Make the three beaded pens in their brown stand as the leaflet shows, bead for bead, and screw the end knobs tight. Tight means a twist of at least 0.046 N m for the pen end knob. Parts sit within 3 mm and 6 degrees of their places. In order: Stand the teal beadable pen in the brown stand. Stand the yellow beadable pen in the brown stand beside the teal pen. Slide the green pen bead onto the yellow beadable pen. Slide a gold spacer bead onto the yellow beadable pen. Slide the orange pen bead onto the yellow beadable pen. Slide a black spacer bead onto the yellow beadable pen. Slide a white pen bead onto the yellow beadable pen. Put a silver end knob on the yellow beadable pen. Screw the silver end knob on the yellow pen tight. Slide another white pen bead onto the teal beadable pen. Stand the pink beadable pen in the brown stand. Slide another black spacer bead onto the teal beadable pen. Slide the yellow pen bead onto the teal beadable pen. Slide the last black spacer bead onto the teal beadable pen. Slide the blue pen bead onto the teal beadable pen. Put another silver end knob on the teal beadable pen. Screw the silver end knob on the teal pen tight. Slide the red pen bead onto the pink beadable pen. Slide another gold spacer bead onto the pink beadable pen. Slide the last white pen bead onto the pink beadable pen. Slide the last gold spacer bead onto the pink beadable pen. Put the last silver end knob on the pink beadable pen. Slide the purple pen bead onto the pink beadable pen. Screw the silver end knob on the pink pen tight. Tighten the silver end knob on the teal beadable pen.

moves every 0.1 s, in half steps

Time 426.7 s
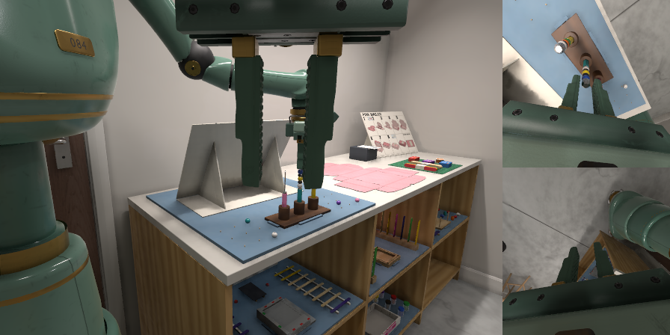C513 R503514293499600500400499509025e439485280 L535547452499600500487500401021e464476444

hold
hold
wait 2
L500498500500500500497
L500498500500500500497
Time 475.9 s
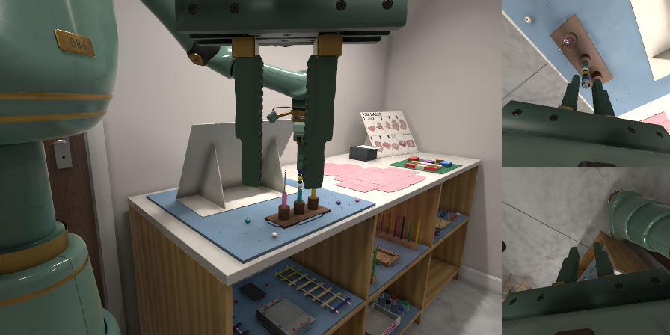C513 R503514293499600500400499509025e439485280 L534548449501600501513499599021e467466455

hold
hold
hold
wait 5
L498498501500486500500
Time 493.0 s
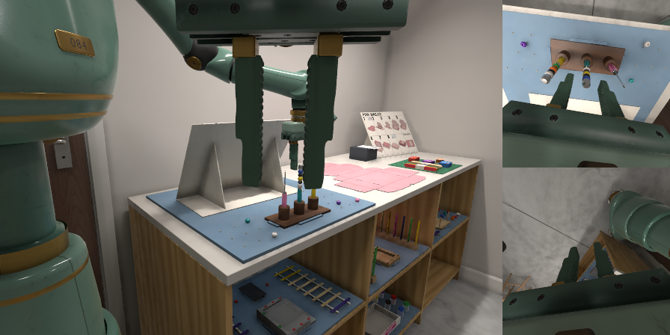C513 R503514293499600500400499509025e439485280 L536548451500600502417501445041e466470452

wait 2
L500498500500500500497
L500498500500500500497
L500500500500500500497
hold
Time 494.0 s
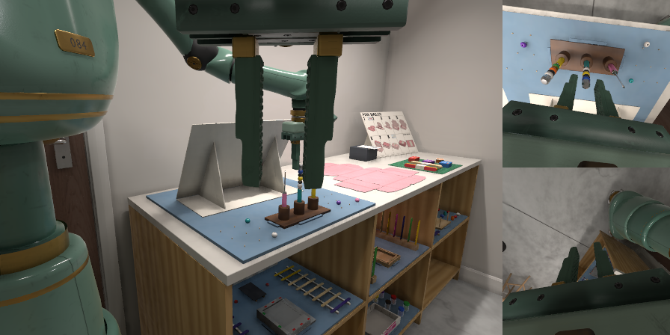C513 R503514293499600500400499509025e439485280 L536548451500600502417501445029e466470452

L500500500500500500497
hold
L497498499500500500497
hold
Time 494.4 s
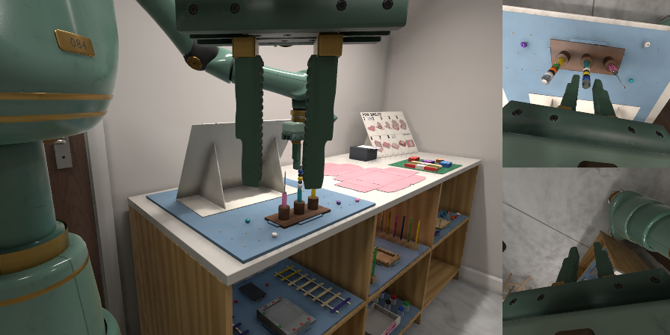C513 R503514293499600500400499509025e439485280 L536548451500600502417501445023e466470452

L500498500500500500497
L500500500
L500500500500500500497
hold
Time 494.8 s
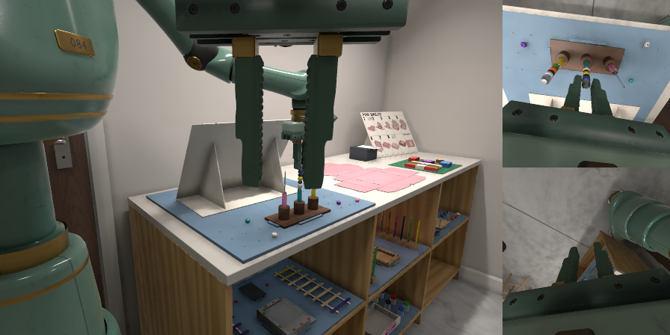C513 R503514293499600500400499509025e439485280 L536548451500600502417501445017e466470452

L500498500500500500497
hold
L498500501500500500497
hold
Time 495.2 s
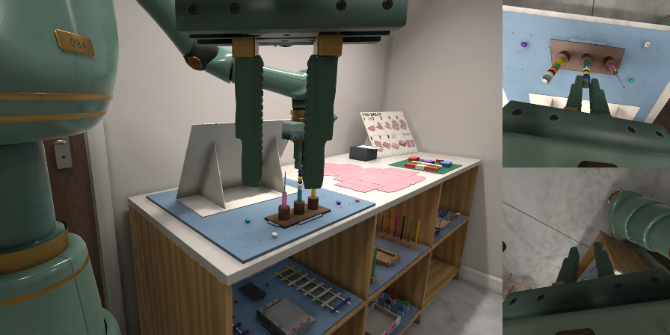C513 R503514293499600500400499509025e439485280 L536548451500600502417501445013e466470452

L500500500500500500497
L500500500
hold
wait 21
L500500500500506500500
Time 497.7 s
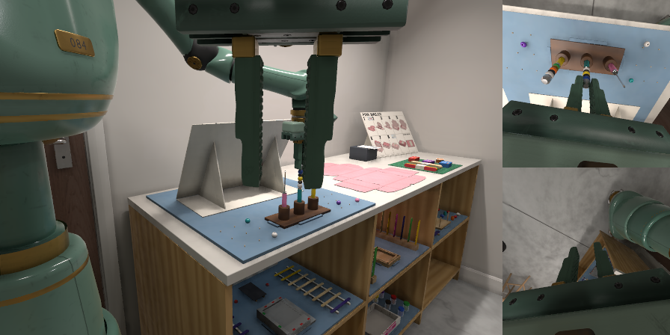C513 R503514293499600500400499509025e439485280 L536548451500600502417501445012e466470452

L500500500500514500500
L498500501500520500500
L498500501500522500500
L500500500500522500500
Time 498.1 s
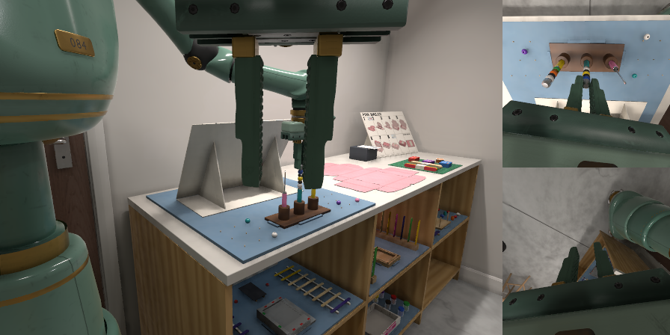C513 R503514293499600500400499509025e439485280 L536548451500600502410501456012e466469453

L500500500500522500500
L500500500500522500500
L500500500500522500500
L498500501500520500500
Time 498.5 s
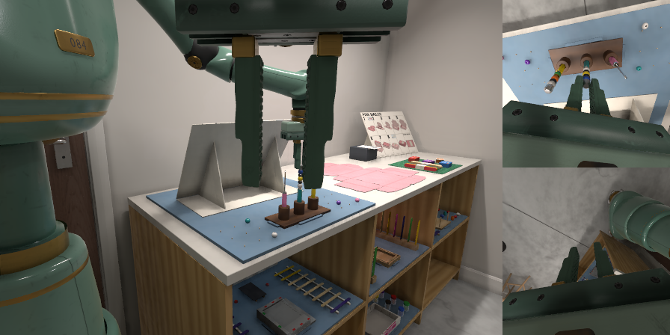C513 R503514293499600500400499509025e439485280 L536548450500600502405501470013e466469453

L500500500500494500500
hold
hold
hold
hold
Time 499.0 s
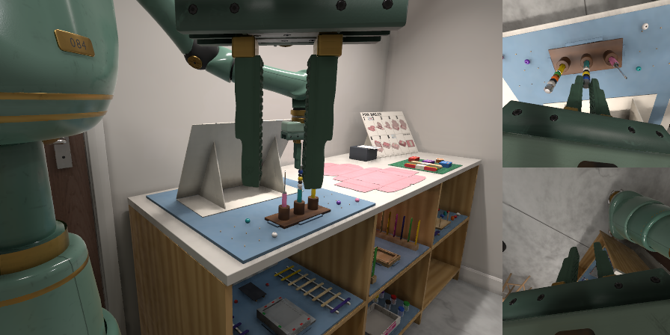C513 R503514293499600500400499509025e439485280 L536548450500600502405501469012e466469453

L498500501500500500529
hold
hold
L500498500
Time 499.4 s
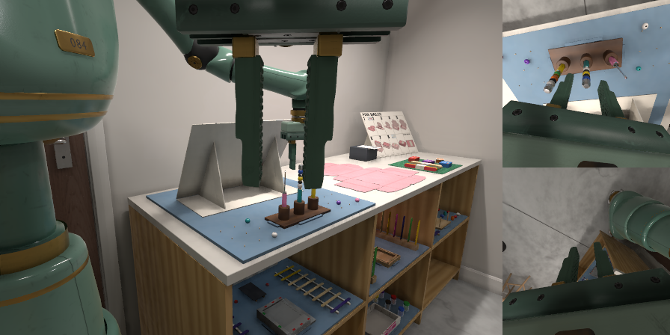C513 R503514293499600500400499509025e439485280 L536548450500600502405501469041e466469453

hold
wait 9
L500496500
L500492500
L500482500
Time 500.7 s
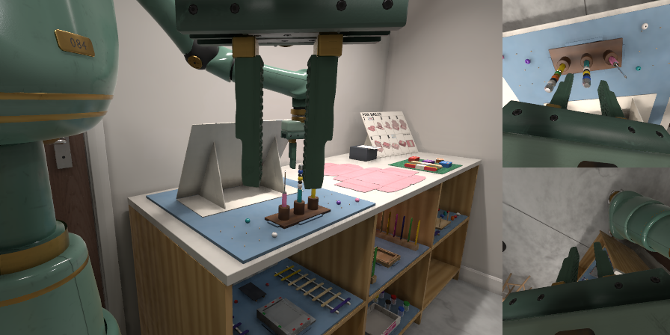C513 R503514293499600500400499509025e439485280 L536547450500600502405501469041e466469453

L498474501500500500503
L498458505
L495446510500500500497
L493432517
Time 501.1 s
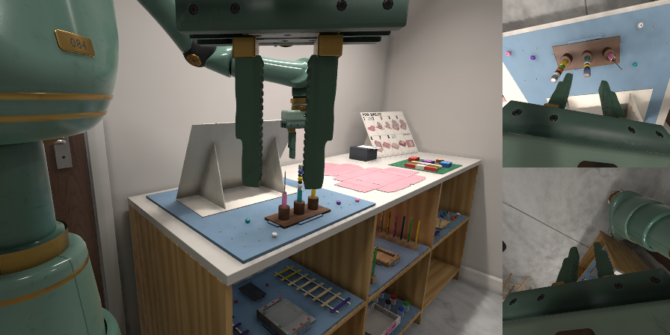C513 R503514293499600500400499509025e439485280 L536539452501600502405501469044e464467458

L492420520500500500497
L492414524500502500500
L491418529501504502500
L492426532504510501497
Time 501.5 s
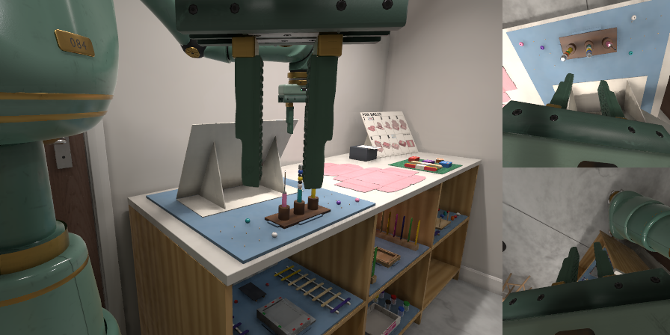C513 R503514293499600500400499509025e439485280 L534521457501600503404502470041e461459467

L494440536506514500500
L495456540511520500497
L495468544515526499500
L495476546516530498497
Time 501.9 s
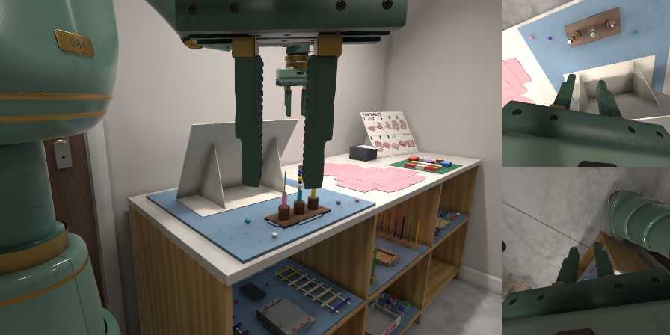C513 R503514293499600500400499509025e439485280 L533511465503599510401504485035e459452472

L498480547516532498500
L497482546516532498497
L495482546516532498500
L496480548516532498497
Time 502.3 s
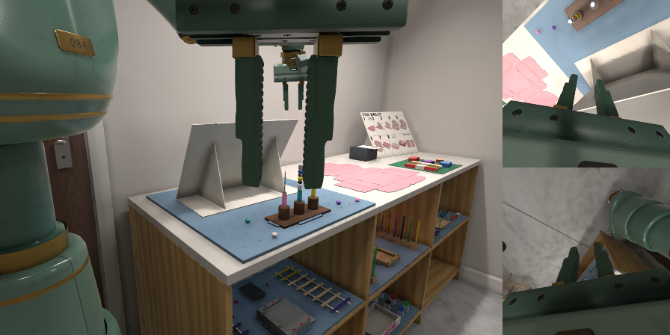C513 R503514293499600500400499509025e439485280 L532507475508597521401506510029e456448476

L497478550518532498500
L496480548518532498496e479478518
L495482546516530498500
L496484548516528498500
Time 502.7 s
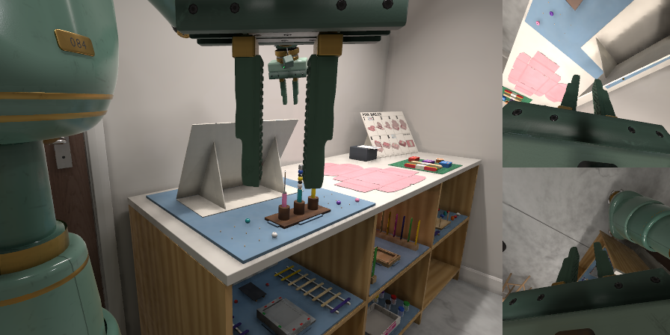C513 R503514293499600500400499509025e439485280 L532503485515594531406504533022e451443480

L498484554514526497500
L497484565512522498500
L494486574510516499500
L489490582506510498500
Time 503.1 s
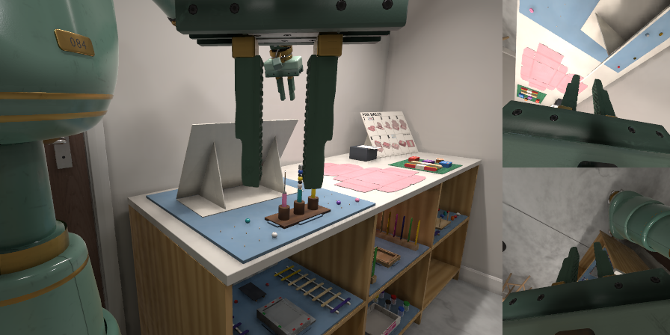C513 R503514293499600500400499509025e439485280 L531500498522591536413501549022e447435484

L485492590502506499500
L487492596
L489492600e497506499
L489492600
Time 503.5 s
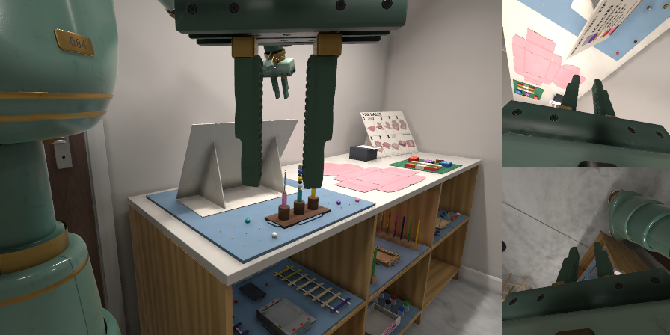C513 R503514293499600500400499509025e438485280 L528499519523590536414501551022e446430486

L489492600
L490494593
L490494580
L493494553
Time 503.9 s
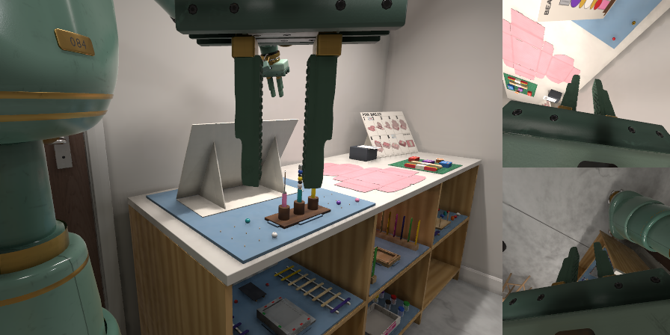C513 R503514293499600500400499509025e438485281 L526497539523591536414502551022e451436483

L496496531
L498500513
hold
hold
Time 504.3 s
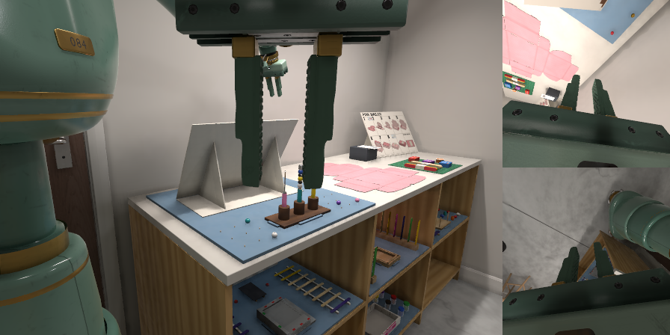C513 R503514293499600500400499509025e438485281 L525497543523590536414501551022e454437481

hold
L500498500
Le502514495
Le505526490
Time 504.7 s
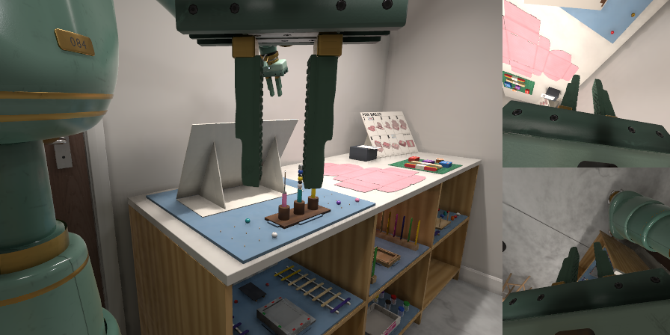C513 R503514293499600500400499509025e438485280 L525497543523590536414501551022e454438481

Le506532487
Le509530484
Le513530483
Le516528479
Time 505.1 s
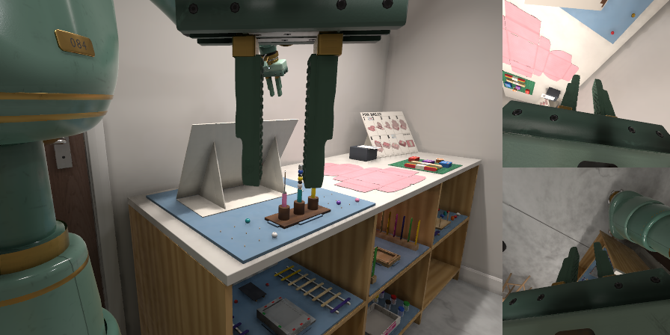C513 R503514293499600500400499509025e439485280 L525497543523590536414502551022e456445478

Le518528479
Le518522479
hold
hold
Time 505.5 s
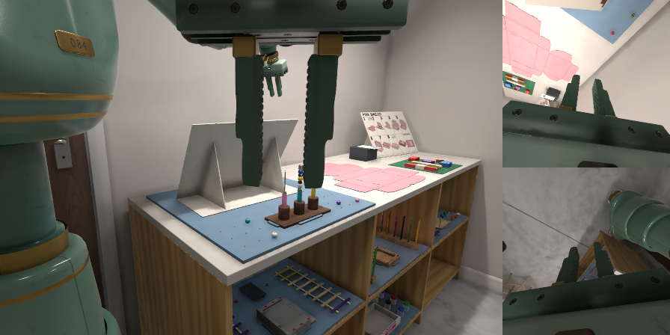C513 R503514293499600500400499509025e439485280 L525497543523590536414501551022e459449474

hold
hold
B498501499
B494505498
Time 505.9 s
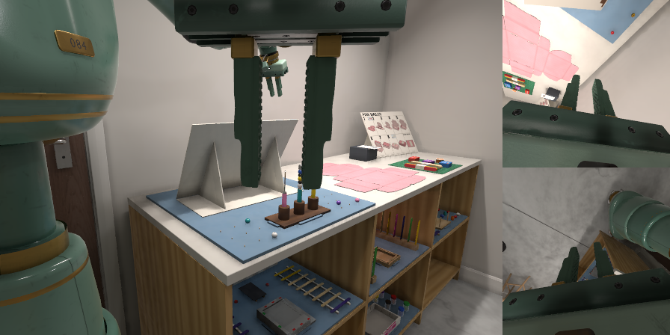C513 R502514293499600501400499509025e438485280 L525497543523590537414501551022e459449474

B489509496
B483513494
B478517493
B475521491
